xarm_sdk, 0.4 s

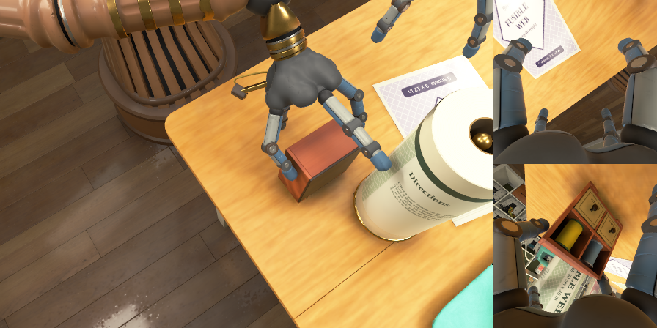R 875 -50 118, 72 0 -70, 0 100 0, 129, tips 0 -75 179, 146 0 157, 0 73 179, -146 0 157. L 780 233 209, 0 0 -100, 0 -100 0, 195, tips 0 110 179, 110 0 179, 0 -110 179, -110 0 179. Camera 1009 -328 724, -29 23 -93, 57 82 2
right.set_servo_cartesian([875.0, -49.6, 117.9, 180.0, 45.9, 180.0])
right.set_gripper_position(561)
right.move_thumb(0.0, -75.5, 178.9)
right.move_index(146.2, 0.0, 157.1)
right.move_middle(0.0, 73.0, 179.0)
right.move_ring(-146.3, 0.0, 157.1)
left.set_servo_cartesian([779.9, 232.7, 208.6, -180.0, 0.1, 0.0])
left.set_gripper_position(850)
left.move_thumb(0.0, 109.8, 178.8)
left.move_index(109.9, 0.0, 178.8)
left.move_middle(0.0, -109.9, 178.8)
left.move_ring(-109.9, 0.0, 178.8)

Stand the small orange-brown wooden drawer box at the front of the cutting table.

right.set_servo_cartesian([877.6, -50.5, 114.0, 179.9, 46.2, 180.0])
right.set_gripper_position(517)
right.move_thumb(0.0, -73.7, 178.9)
right.move_index(146.2, 0.0, 157.2)
right.move_middle(0.0, 65.2, 179.1)
right.move_ring(-146.2, 0.0, 157.1)
left.set_servo_cartesian([779.5, 232.8, 208.7, -180.0, 0.1, 0.0])
